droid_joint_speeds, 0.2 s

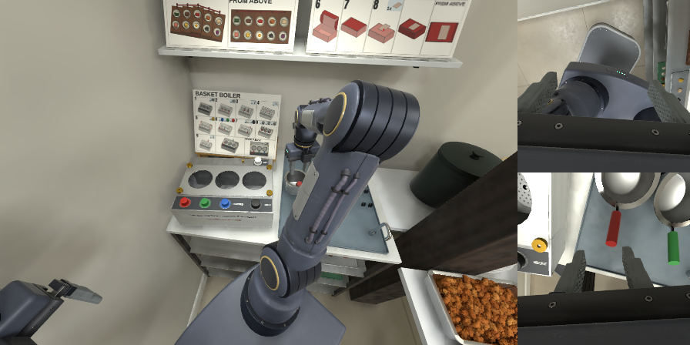R joints 20 1 -32 103 -14 63 -15, 243 -515 243, -4 2 -100, -53 -85 0, 44. L joints -42 -12 -4 113 -16 91 60, 250 157 383, 0 0 -100, 34 -94 0, 110. Torso joints 594. Base. Head -47 48. Camera 25 -58 767, 46 -49 -74, -73 -68 0

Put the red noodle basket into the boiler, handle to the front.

[0.10, 0.08, -0.11, -0.07, 0.14, -0.11, 0.41, 0.60, 0.00, 0.00, 0.00, 0.00, 0.00, 0.00, 0.00, 0.00, 0.000, 0.000, 0.000, 0.00, 0.00, 0.00]
